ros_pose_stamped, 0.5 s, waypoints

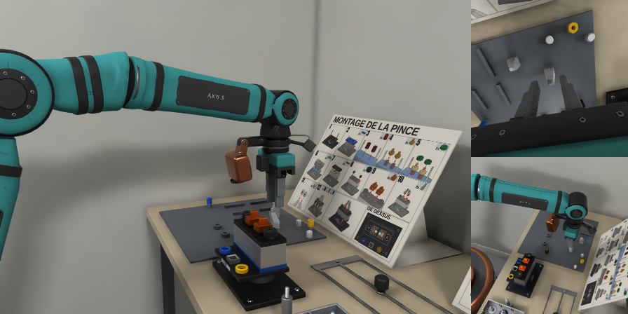R 780 62 77, 0 -1 -100, -19 -98 1, 34. Camera 221 -653 364, 52 83 -19, 85 -53 -1
pose: {position: {x: 0.7798, y: 0.0617, z: 0.0773}, orientation: {x: 0.995, y: -0.095, z: -0.001, w: 0.003}}
gripper: {position: 0.0338}

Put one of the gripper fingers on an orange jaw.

pose: {position: {x: 0.7802, y: 0.0614, z: 0.0204}, orientation: {x: 0.995, y: -0.096, z: 0.000, w: 0.002}}
